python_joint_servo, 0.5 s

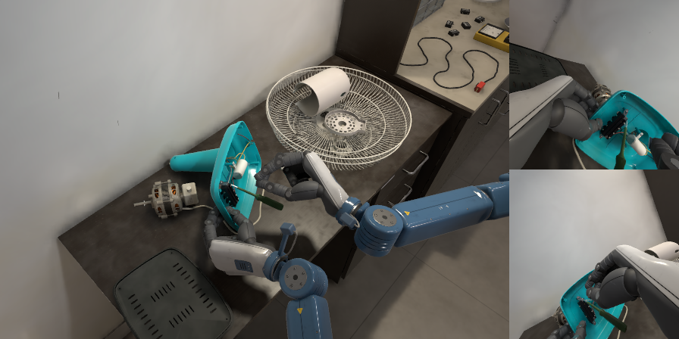R joints 23 34 -60 120 -47 -66 136, 712 -48 928, 79 52 -34, 62 -66 42, 0, tips 22 57 175, 33 69 175, 9 70 172, -14 61 79, -31 60 72. L joints 9 13 -39 105 -42 -55 147, 764 33 817, 80 -54 -26, -52 -84 14, 1, tips 23 -56 175, 33 -80 177, 8 -76 176, -14 -61 79, -31 -59 73. Torso joints 364. Camera 324 402 1636, 45 -48 -75, -72 -69 2
right.servo_j([0.402, 0.587, -1.042, 2.099, -0.828, -1.151, 2.367])
right.gripper.move(0.000)
right.move_thumb(0.022, 0.057, 0.175)
right.move_index(0.033, 0.069, 0.175)
right.move_middle(0.009, 0.070, 0.172)
right.move_ring(-0.014, 0.061, 0.079)
right.move_little(-0.031, 0.060, 0.072)
left.servo_j([0.158, 0.233, -0.684, 1.839, -0.730, -0.965, 2.570])
left.gripper.move(0.001)
left.move_thumb(0.023, -0.056, 0.175)
left.move_index(0.033, -0.080, 0.177)
left.move_middle(0.008, -0.076, 0.176)
left.move_ring(-0.014, -0.061, 0.079)
left.move_little(-0.031, -0.059, 0.073)
torso.move(0.364)

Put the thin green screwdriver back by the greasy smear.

right.servo_j([0.376, 0.534, -0.984, 2.116, -0.727, -1.217, 2.394])
right.move_thumb(0.021, 0.060, 0.176)
right.move_index(0.034, 0.073, 0.178)
right.move_middle(0.009, 0.073, 0.178)
right.move_ring(-0.014, 0.057, 0.094)
right.move_little(-0.030, 0.055, 0.084)
left.servo_j([0.157, 0.237, -0.685, 1.841, -0.730, -0.963, 2.568])
left.gripper.move(0.000)
left.move_thumb(0.020, -0.072, 0.169)
left.move_index(0.031, -0.070, 0.173)
left.move_middle(0.008, -0.066, 0.171)
left.move_little(-0.032, -0.059, 0.073)
